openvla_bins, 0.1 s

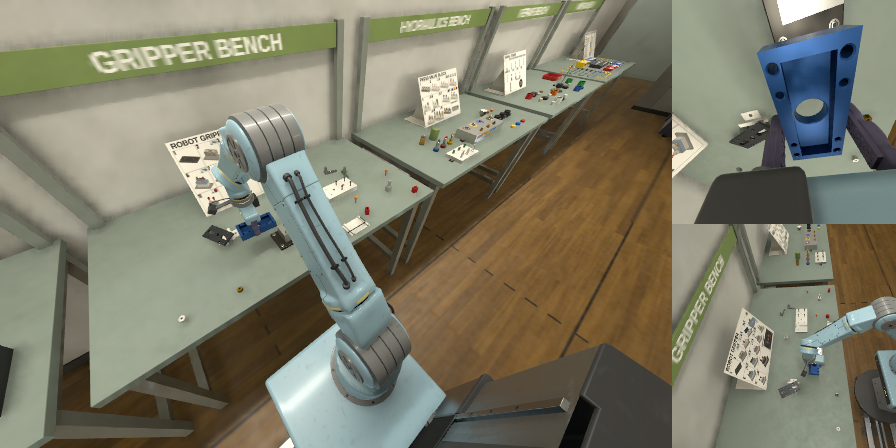R -290 -11 764, -1 68 73, 56 61 -56, 55. Base. Camera 663, 0 -68 -73

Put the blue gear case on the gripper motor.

146 120 134 128 126 125 163 128 128 128
